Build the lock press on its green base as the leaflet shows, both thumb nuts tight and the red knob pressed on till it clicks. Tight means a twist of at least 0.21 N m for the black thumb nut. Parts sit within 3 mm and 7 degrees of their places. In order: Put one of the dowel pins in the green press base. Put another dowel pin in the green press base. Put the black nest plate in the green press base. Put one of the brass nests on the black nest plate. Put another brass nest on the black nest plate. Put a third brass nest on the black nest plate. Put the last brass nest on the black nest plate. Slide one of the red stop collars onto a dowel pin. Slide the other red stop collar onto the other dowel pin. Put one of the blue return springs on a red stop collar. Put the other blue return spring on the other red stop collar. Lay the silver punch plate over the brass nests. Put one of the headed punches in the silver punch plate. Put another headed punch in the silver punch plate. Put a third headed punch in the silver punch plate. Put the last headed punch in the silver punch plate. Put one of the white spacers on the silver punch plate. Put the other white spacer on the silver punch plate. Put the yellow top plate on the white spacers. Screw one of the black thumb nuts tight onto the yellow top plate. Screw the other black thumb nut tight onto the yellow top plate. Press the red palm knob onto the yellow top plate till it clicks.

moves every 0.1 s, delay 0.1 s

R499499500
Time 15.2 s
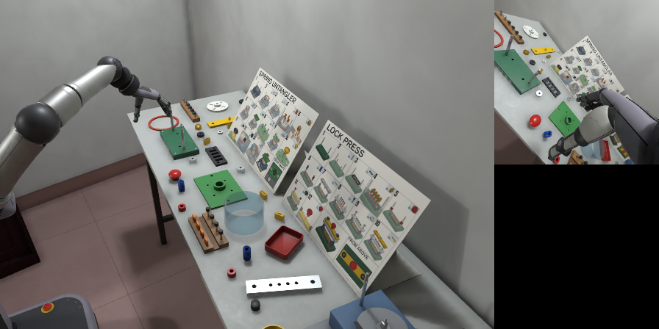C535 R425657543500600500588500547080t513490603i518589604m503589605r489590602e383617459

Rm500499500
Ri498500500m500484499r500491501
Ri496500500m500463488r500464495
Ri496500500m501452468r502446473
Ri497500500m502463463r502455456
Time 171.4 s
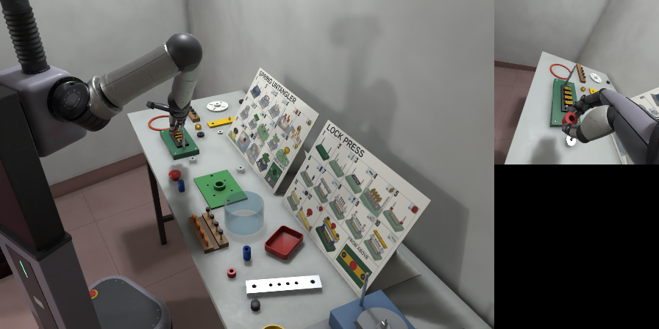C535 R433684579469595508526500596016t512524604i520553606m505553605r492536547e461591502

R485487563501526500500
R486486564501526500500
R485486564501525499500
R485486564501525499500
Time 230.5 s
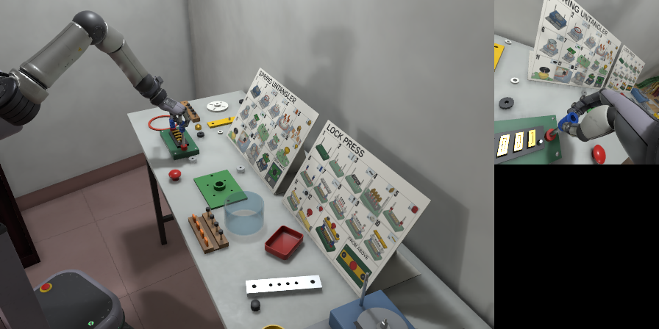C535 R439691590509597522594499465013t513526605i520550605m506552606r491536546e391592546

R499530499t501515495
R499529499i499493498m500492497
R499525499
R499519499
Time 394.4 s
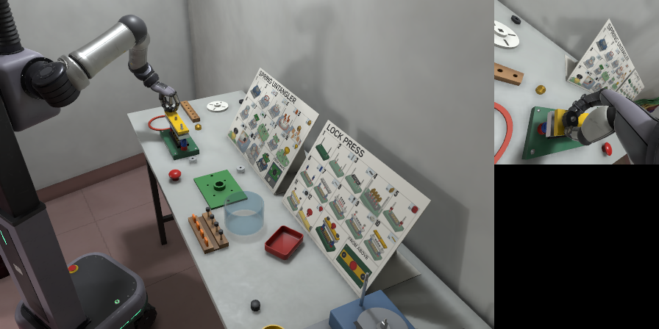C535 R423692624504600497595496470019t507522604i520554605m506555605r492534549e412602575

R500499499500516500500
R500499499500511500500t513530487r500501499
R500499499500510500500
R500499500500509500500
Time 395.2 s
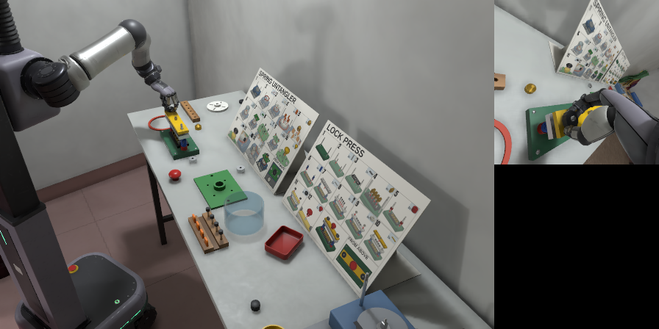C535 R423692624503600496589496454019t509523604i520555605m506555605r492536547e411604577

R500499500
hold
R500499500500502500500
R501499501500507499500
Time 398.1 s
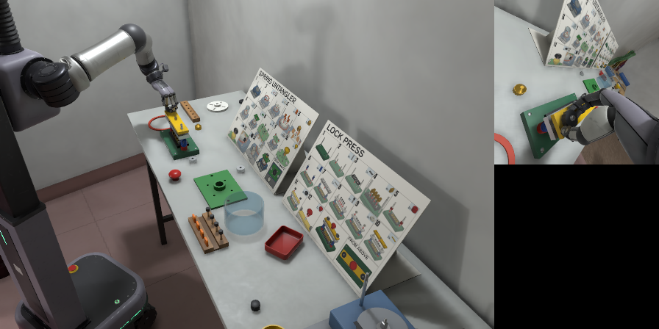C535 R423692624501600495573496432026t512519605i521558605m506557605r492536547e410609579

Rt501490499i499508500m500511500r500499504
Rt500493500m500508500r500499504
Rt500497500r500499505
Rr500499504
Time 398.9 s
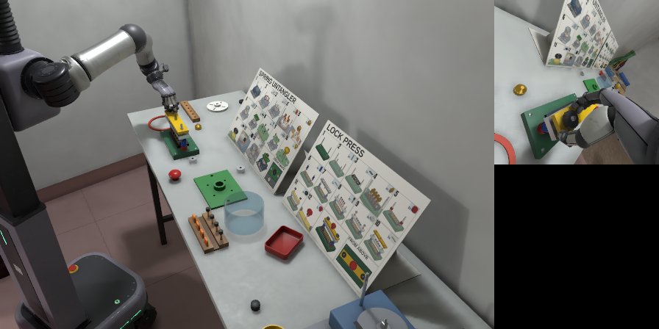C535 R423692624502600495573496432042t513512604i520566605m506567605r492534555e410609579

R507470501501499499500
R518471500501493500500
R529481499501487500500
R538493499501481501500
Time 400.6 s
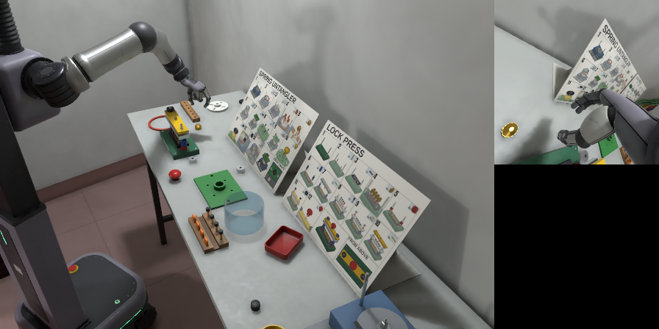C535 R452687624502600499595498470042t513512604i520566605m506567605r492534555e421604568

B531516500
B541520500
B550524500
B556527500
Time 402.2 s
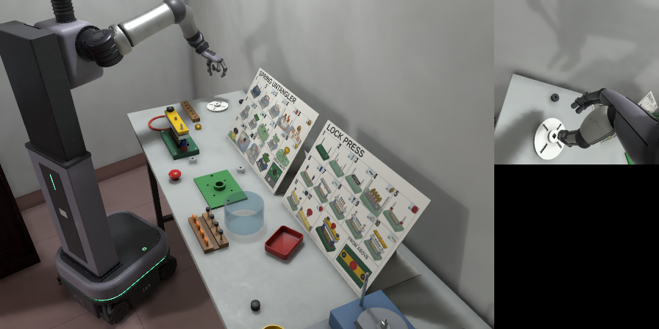C535 R464687696502600499595498470042t513512604i520566605m506567605r492534555e433603639

hold
hold
hold
hold
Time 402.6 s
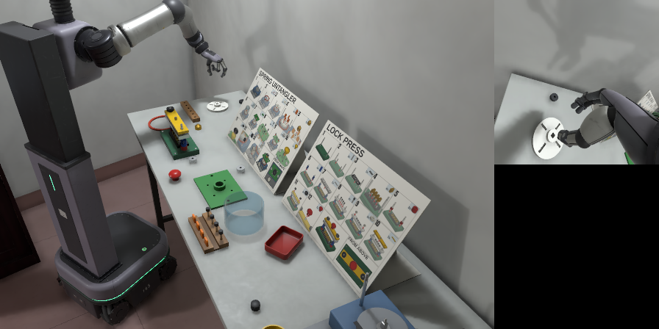C535 R464687696502600499595498470042t513512604i520566605m506567605r492534555e433604639

hold
R509506499500495500500
R520513499500490500500
R533521498500484501500
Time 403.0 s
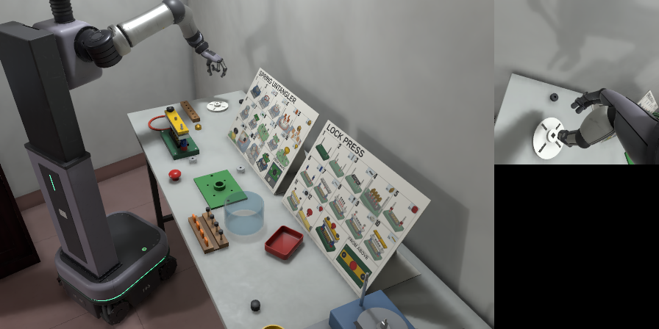C535 R466689696502600499597498474042t513512604i520566605m506567605r492534555e433605639

R539525498501481501500
R543526497501479501500
R543527497501478500500
R544527497501478500500
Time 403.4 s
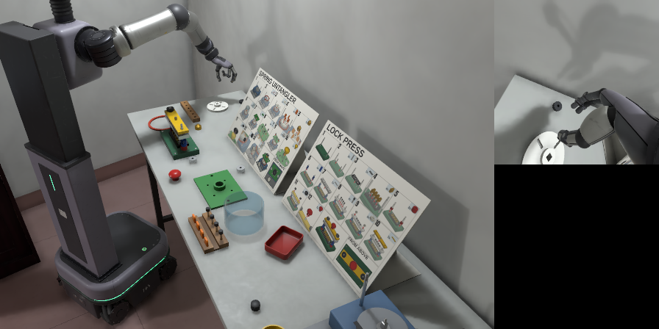C535 R479697696500600499600500495042t513512604i520566605m506567605r492534555e438611636

R542529498501479500500
R532531498501484500500
R520532498501489500500
R509523499
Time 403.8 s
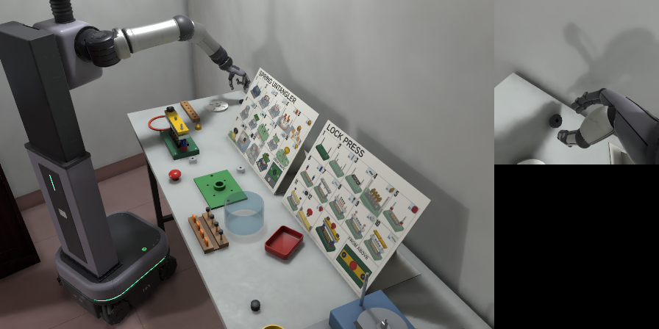C535 R490707695500600500599500514042t513512604i520566605m506567605r492534555e440621634

R502513500
hold
hold
R499499500
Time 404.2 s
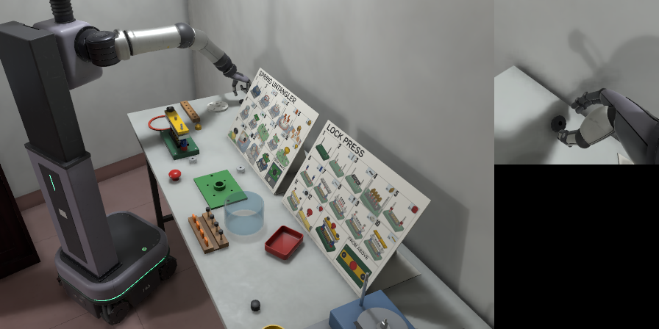C535 R491711695500600500599500517042t513512604i520566605m506567605r492534555e439624634

hold
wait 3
R499506500
R499514499
R499520499499501499500
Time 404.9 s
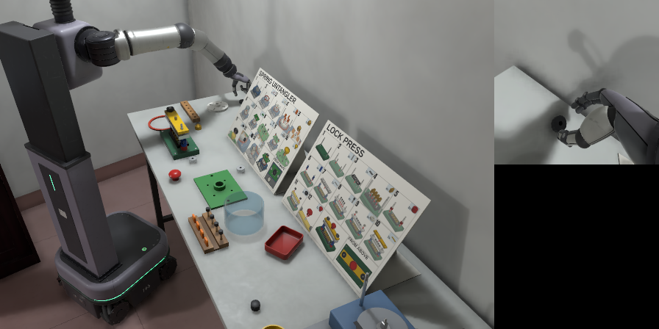C535 R491711695500600500599500517042t513512604i520566605m506567605r492534555e439626635

R499520499
R499516500
R499512500500500500500
R499507500
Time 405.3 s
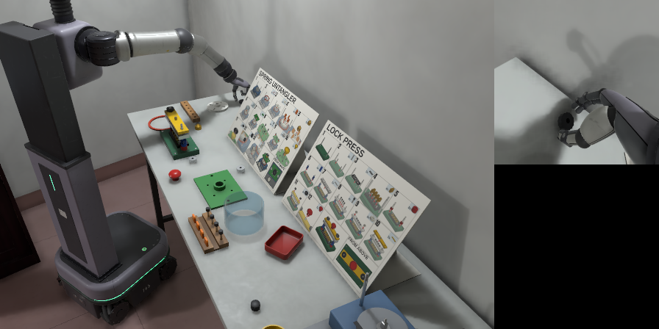C535 R491718695500600499599500516042t513512604i520566605m506567605r492534555e437631637

R499503500
hold
hold
hold
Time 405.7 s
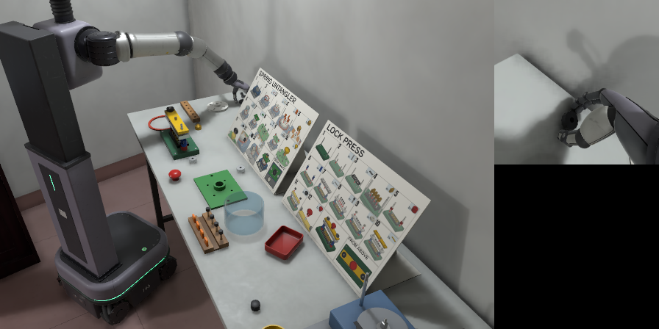C535 R492719695500600500599500516042t513512604i520566605m506567605r492534555e437633637

Rt500504500i500496500m500496500
Rt500505500i500495500
Rt500505500i500495500m500496500
Rt500504500i500495500m500496500
Rt500504500i500495500m500496500
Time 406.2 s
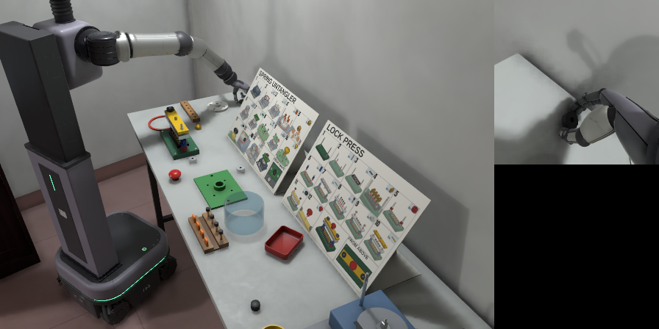C535 R491719695500600500599500516032t513517604i520561605m506562605r492534555e437633637

Rt500504500i500495500m500496500
Rt500504500i500495500m500496500
Rt500504500i500495500m500496500
Rt500499500i500499500m500496501
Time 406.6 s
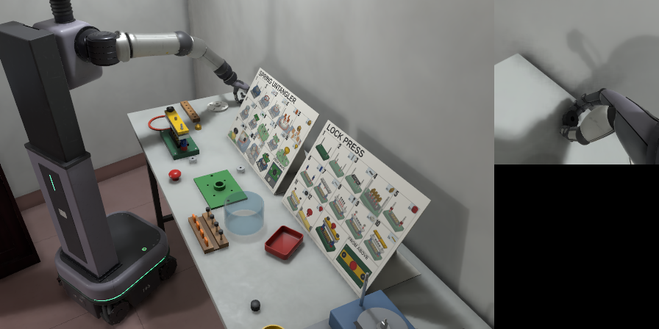C535 R492719695500600500599500516025t513519605i520556606m506558605r492534555e437633637

Rt500501499i500498499m500501500
Rt500506499i499496499m500499499
Rt501511498i499495499m500498499r500500497
R499496500m500497499
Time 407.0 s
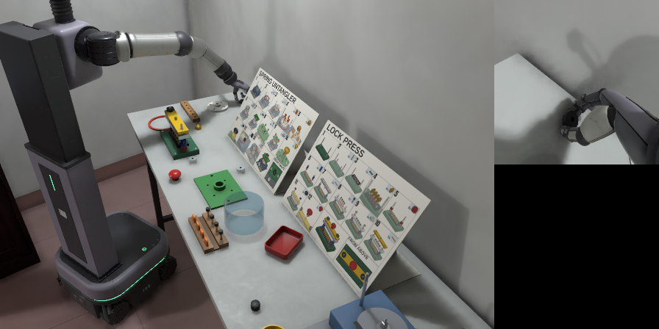C535 R492719695500600500599500516023t513520604i520556606m506557605r492534554e437633637

R498483499i499495499
R497467497i499494499m500496499r500500498
R491451488500496500500r500500498
R484443478500492500500i499494498r500500498
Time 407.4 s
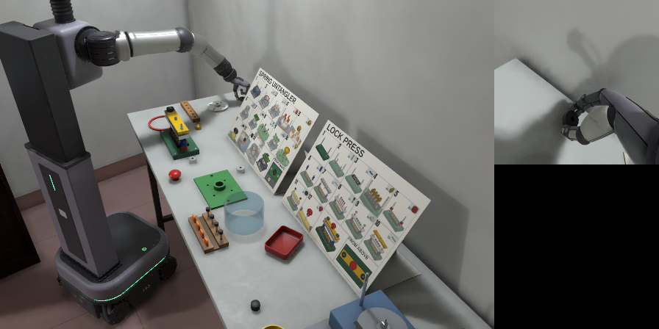C535 R491712694500600500599500517023t513520604i520556606m506557605r492534551e439625634

R477440469500489500500
R473440464500488500500r500500498
R471440462500487500500
R470441463500487501500
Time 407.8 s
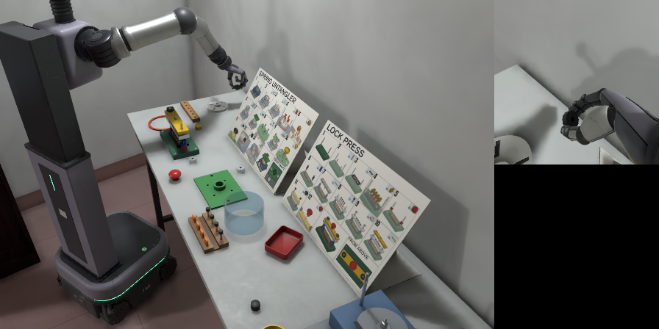C535 R483691682501600500595499531023t513520604i520555605m506557605r492534549e444604619

R472446466500488501500r500501498
R475453471500490501500
R483469480499493500500
R490483489499496500500
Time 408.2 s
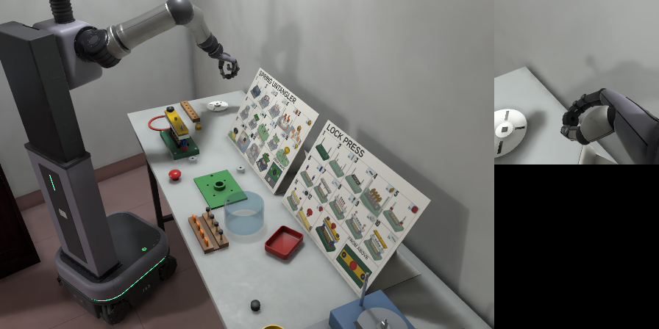C535 R476677673501600500591499540023t513520604i520555605m506557605r492535547e444593601

Rr500501499
hold
hold
hold
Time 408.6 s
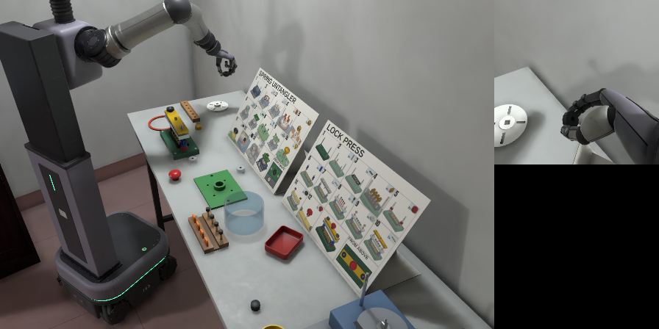C535 R476676673501600500591500541023t513520604i520555605m506557605r492536546e444592600

B498499500
B491498500
B480496500
B468494500
B458491500
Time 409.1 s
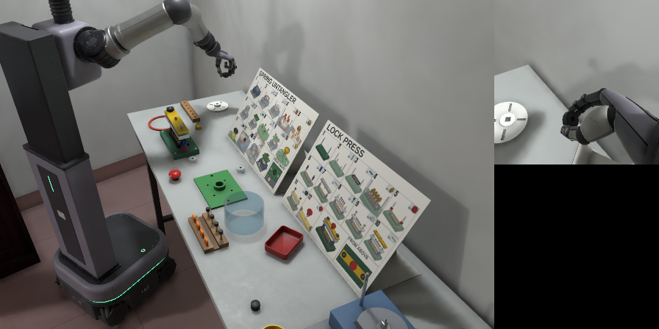C535 R473677667500600499591500541023t513520604i520555605m506557605r492536546e441592593

B450489500
B443488500
B437487500
B433486500
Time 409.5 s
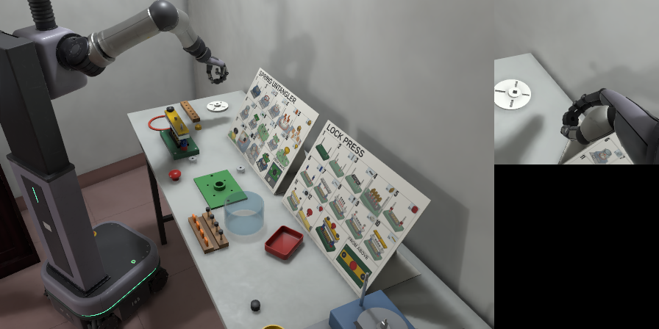C535 R464676645500600500591500541023t513520604i520555605m506557605r492536546e431592572

B431485500
B430486500
B431486500
B435486500
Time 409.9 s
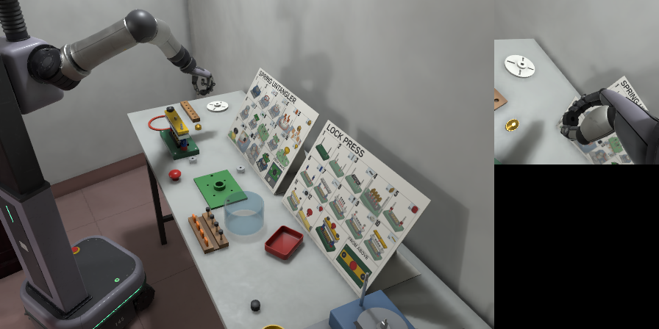C535 R453676622501600500591500541023t513520604i520555605m506557605r492536546e420592545

B440487500
B446489499
B454491499
B464492500
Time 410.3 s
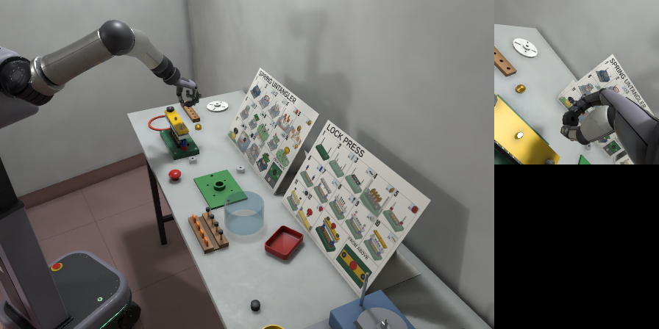C535 R443676599501600500591499541023t513520604i520555605m506557605r492536546e410592524

B474494500
B485497500
hold
hold
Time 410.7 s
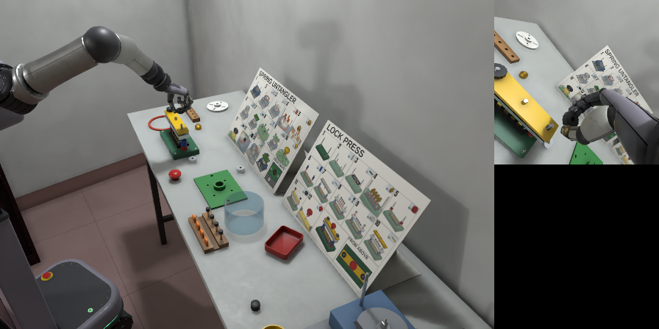C535 R439676590501600500591499541023t513520604i520555605m506557605r492536546e407592517

hold
hold
hold
hold
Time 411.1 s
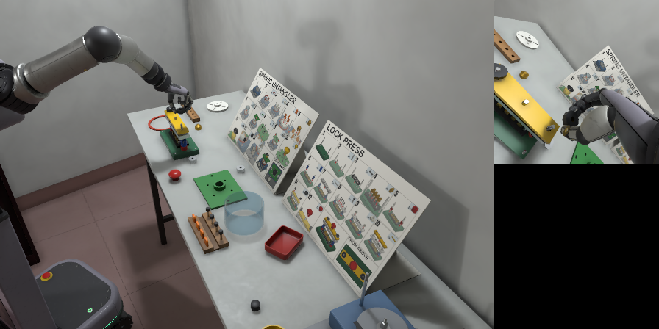C535 R439676591501600500591500541023t513520604i520555605m506557605r492536546e407592517

hold
R499499501
hold
hold
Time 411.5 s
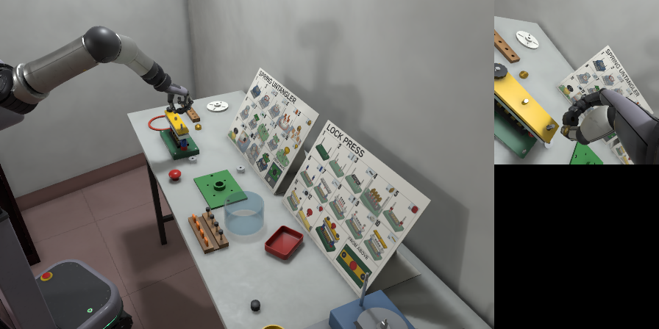C535 R439676591501600500591500541023t513520604i520555605m506557605r492536546e407592517

R497506499500500498500
R496514498500500497500
R496521498
R498522499
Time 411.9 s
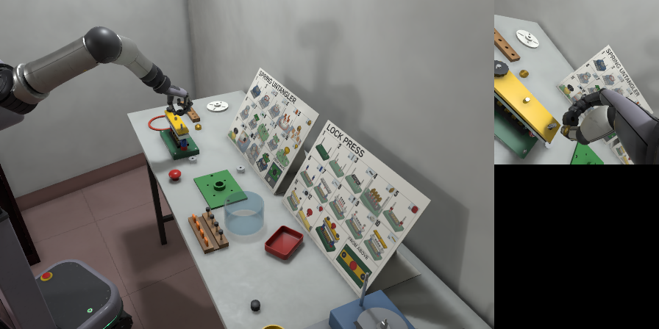C535 R439680590503600500591498541023t513520604i520555605m506557605r492536546e408593519

R499516500
hold
hold
hold
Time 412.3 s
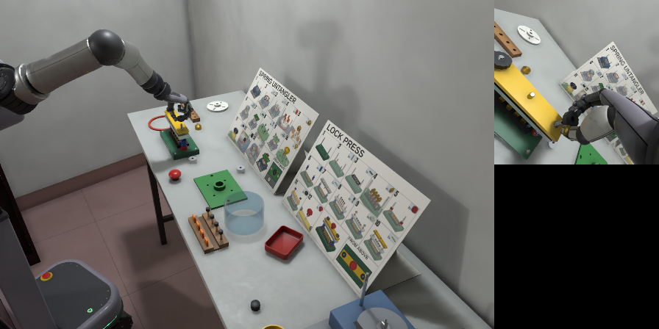C535 R439684590503600500591497541023t513520604i520555605m506557605r492536546e408595520

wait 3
Rt502509498i500495499m499496498
hold
hold
R498500500
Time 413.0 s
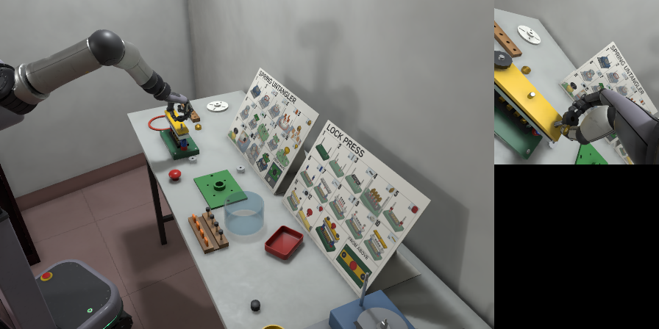C535 R439684590503600500591497541023t513520604i521556605m505556604r492536546e408595520

R498503500
R498505500499500499500
R498507500
R498506500
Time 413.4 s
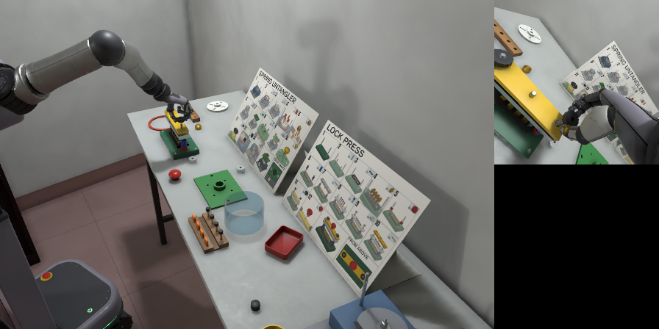C535 R439685590504600499591497541023t514520604i521556605m505556604r492536546e408596521

R498507500
R499507500
R499507500
R499507500
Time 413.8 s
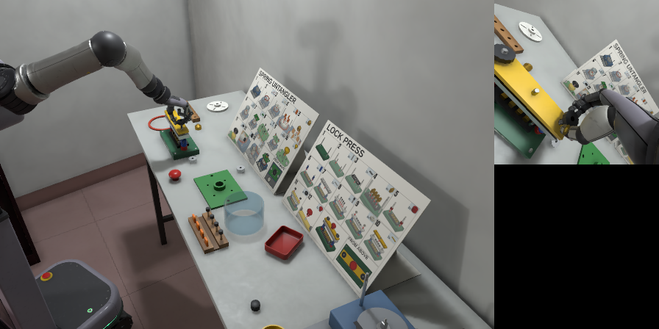C535 R439688590504600499591497541023t514520604i521556605m505556604r492536546e409597522

R499507500
R499507500
R499506500
R499504500
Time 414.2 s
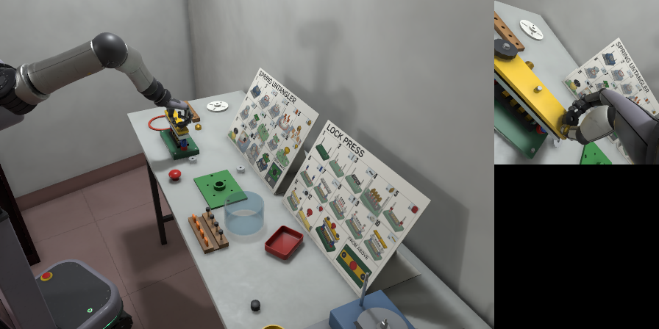C535 R439690590504600499591497541023t514520604i521556605m505556604r492536546e409598523

Rt500509498m500497499
hold
hold
R502499501t500505499i499497499m500498499
R506497503t500501500i500499500m500499500
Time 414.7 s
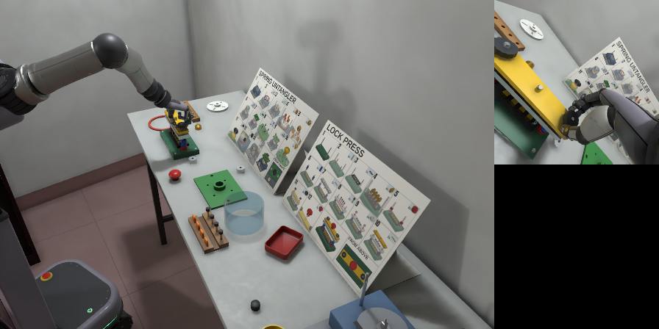C535 R439691590504600499591497541023t513520604i521556605m505556604r492536546e409598523

R511497505t500499500i500502500m500501500
R514497507t500499500i500504500m500503500
R514498512t500500499i500505500m500505500
R513499516t500500499i500510500m500508500r500499502
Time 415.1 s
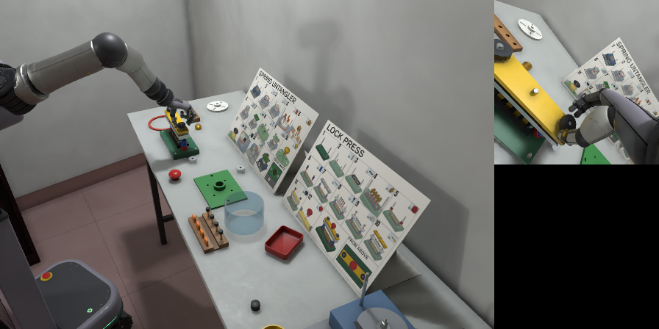C535 R442690592503600499591497541041t512505605i521559605m505559604r492536546e409599525

R512499518t500496500i500516500m500516501r500499504
R513499518t501498500i500515500m500515501r500498507
R516499512i499510500r500499506
R517499506r500499505
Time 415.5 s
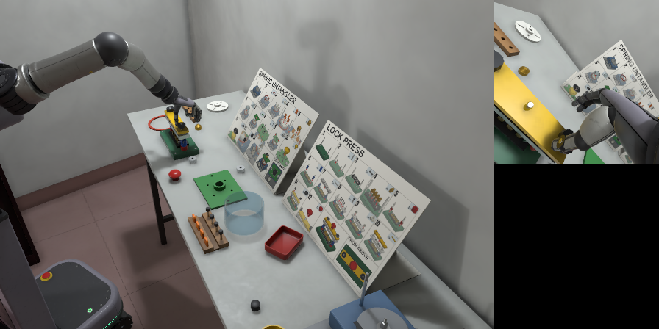C535 R445690597504600499591497541064t516498604i521575606m505574605r492534553e408600530

R517499498t497505500
R515499492t494505500
R511499486t492505500
R506500482t489505500
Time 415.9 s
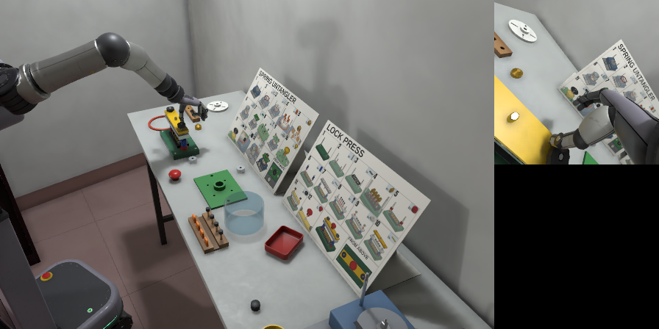C535 R450690597504600499591497541059t521503604i520576606m505575605r492534555e409600530

R499500480
R492500482t488497500e503499481
R485500488t491493500
R482499495t495491500
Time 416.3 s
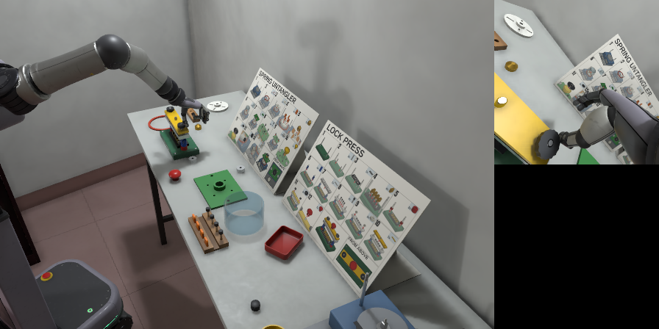C535 R449690591504600499591497541055t507508605i520576606m505575605r492534555e410600525

R482499502t499492499
R485499507t502494499
R489499512t505496500
R494500515t506498500
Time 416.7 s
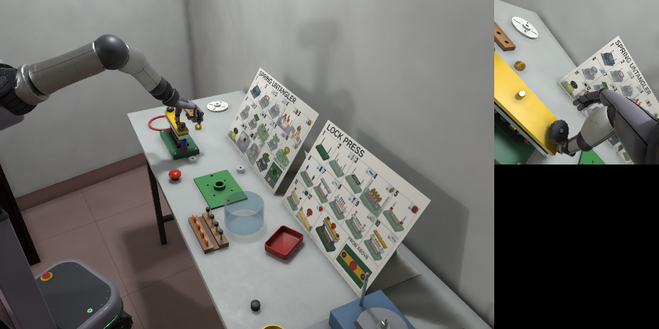C535 R445690592504600499591497541064t504499603i520576606m505575605r492534555e409599525

R500499517t508501501
R506499516t509503501
R512499512t509506501
R517500507t506508501
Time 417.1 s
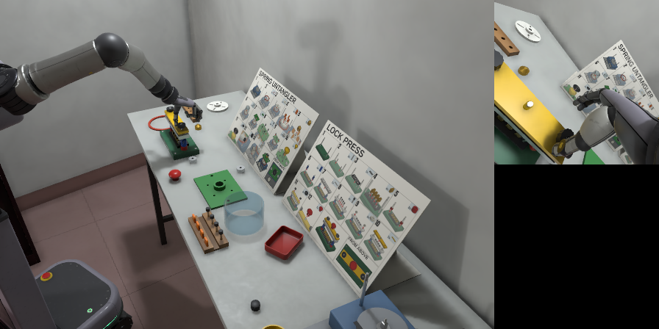C535 R445690597504600499591497541066t516497604i520576606m505575605r492534555e409600529

R517500499t502509501
R516499492t498508501
R511499486t496507501
R506499483t493506500
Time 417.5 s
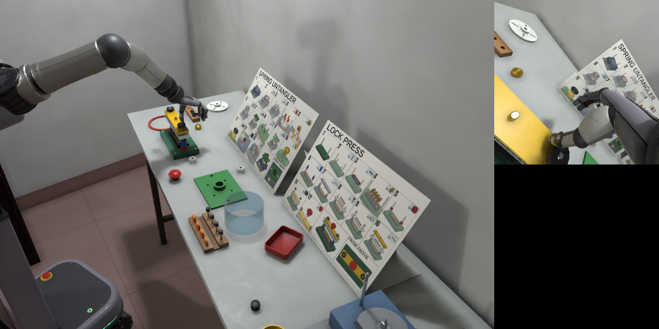C535 R450690596504600499591497541057t522506605i520576606m505575605r492534555e409601529

R499500482t492502500
R493500483t490498499
R487500487t489493499
R482500493t490489499
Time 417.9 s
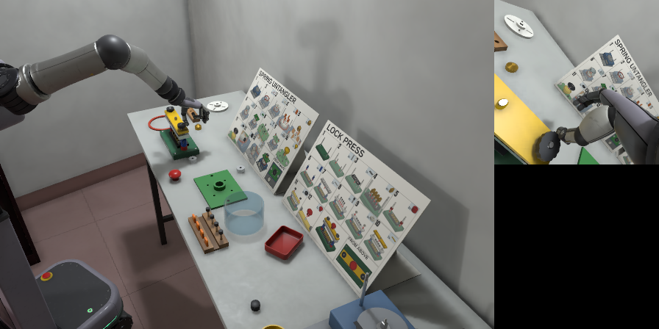C535 R450690591504600499591497541048t513514604i520576606m505575605r492534555e410600525

R481500500t494486499
R482500506t499485500
R487500512t503487500
R493500515t506490500
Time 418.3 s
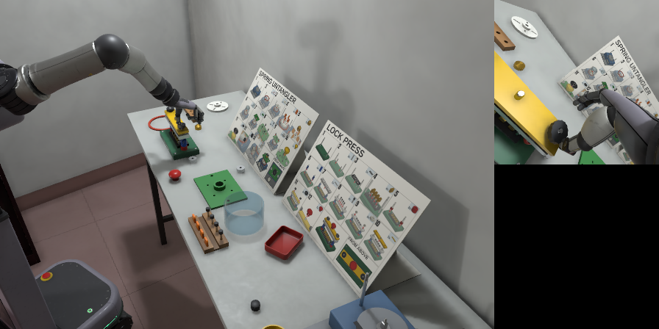C535 R444690592504600499591497541065t504497603i520576606m505575605r492534555e409599525

R500500517t509495500
R506500515t508500501
R512499511t507503501
R516499505t505507501
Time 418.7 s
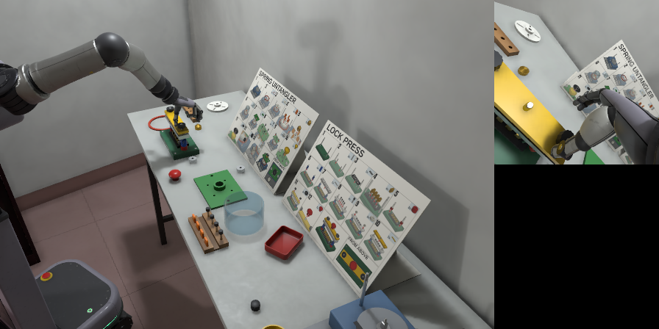C535 R445690597504600499591497541071t513492603i520576606m505575605r492534555e408600530

R516499499t502509501
R515499492t499510501
R511500487t495509501
R507500482
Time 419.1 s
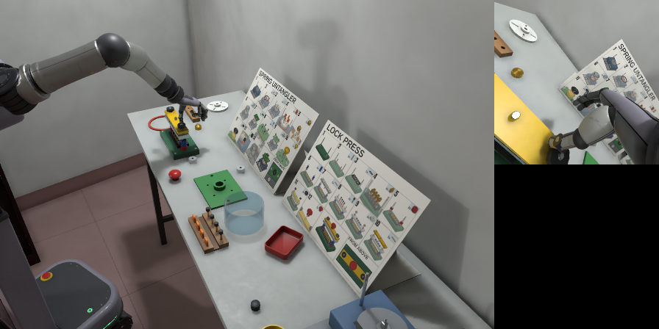C535 R450690596504600499591497541060t523502604i520576606m505575605r492534555e409601530

R500500480t492506501
R495501481t490501500e504501481
R492501486t487495499e503501485
R493501492500499500500t486490499e502501491
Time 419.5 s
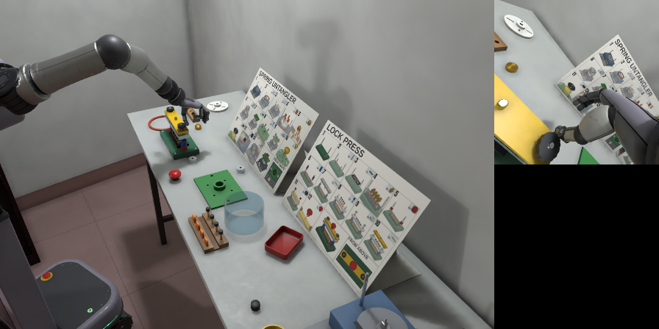C535 R450690591504600499591497541048t516515605i520576606m505575605r492534555e410600525

Rt489486499
Rt495487499
R498499500t501492499
Rt505499501
